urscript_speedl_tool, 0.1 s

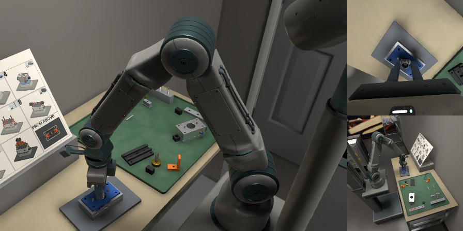R -143 846 707, 0 100 0, -2 0 100, 30. Base. Camera 922, 5 62 79, 100 -8 0

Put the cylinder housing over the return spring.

speedl(in_tool([-0.074, 0.089, -0.128, 0.00, 0.00, -0.17]), a=5)
rq_move(186)
set_base([0.000, 0.000, 0.00])
